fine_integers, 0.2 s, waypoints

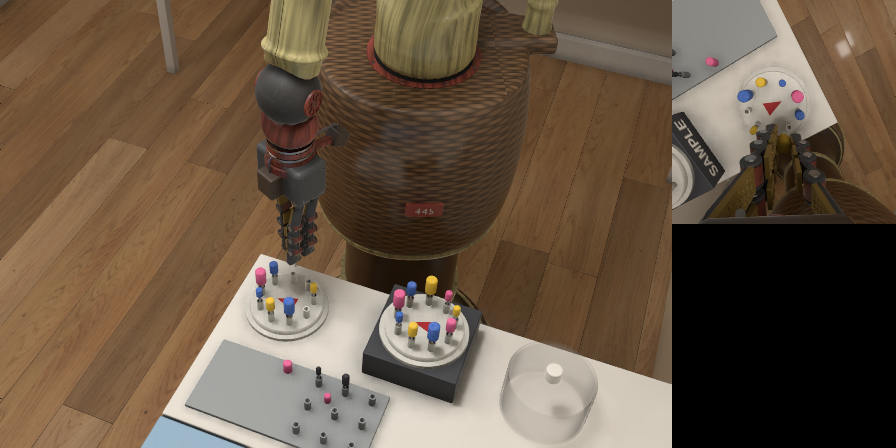R 315 -207 109, 1 0 -100, -77 -64 -1, 14. Camera 1174 -182 1058, -69 3 -73, 3 100 1
31535,-20706,10931,-28408,13270,-71,1359

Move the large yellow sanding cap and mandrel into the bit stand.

30823,-21189,9337,-28379,13465,-23,0
